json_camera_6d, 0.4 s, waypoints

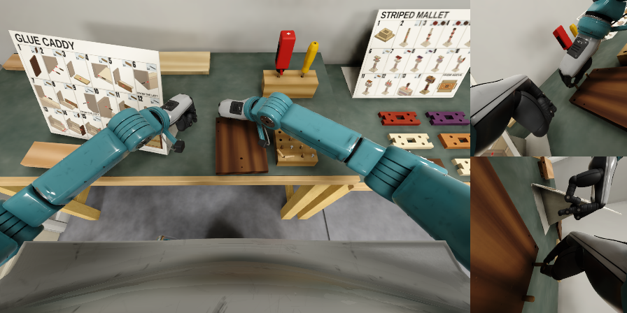R -13 -145 682, -2 -14 99, -97 -22 -5, 0, tips 14 41 124, 16 60 125, 6 44 68. L -125 -111 615, 19 19 96, -31 94 -13, 0, tips 21 -44 80, 18 -47 124, 6 -43 75. Base. Head 0 62. Camera 1384, 0 -47 -88
{"right": {"position": [-0.013, -0.145, 0.682], "rotation": [-0.230, 0.964, 0.131, -0.973, -0.225, -0.050], "gripper": 0.000, "thumb": [0.014, 0.041, 0.124], "index": [0.016, 0.060, 0.125], "middle": [0.006, 0.044, 0.068]}, "left": {"position": [-0.125, -0.111, 0.615], "rotation": [0.932, 0.271, -0.242, -0.307, 0.943, -0.127], "gripper": 0.000, "thumb": [0.021, -0.044, 0.080], "index": [0.018, -0.047, 0.124], "middle": [0.006, -0.043, 0.075]}, "base": [0.000, 0.000, 0.000], "head": [-0.001, 1.081]}

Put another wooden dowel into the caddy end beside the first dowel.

{"right": {"position": [-0.014, -0.143, 0.683], "rotation": [-0.230, 0.964, 0.131, -0.973, -0.225, -0.051], "gripper": 0.001, "thumb": [0.014, 0.044, 0.123], "index": [0.017, 0.057, 0.124], "middle": [0.006, 0.043, 0.069]}, "left": {"position": [-0.125, -0.112, 0.616], "rotation": [0.932, 0.271, -0.242, -0.307, 0.943, -0.127], "gripper": 0.000, "thumb": [0.021, -0.044, 0.080], "index": [0.017, -0.048, 0.124], "middle": [0.006, -0.043, 0.075]}, "base": [-0.001, 0.000, 0.000], "head": [-0.002, 1.080]}
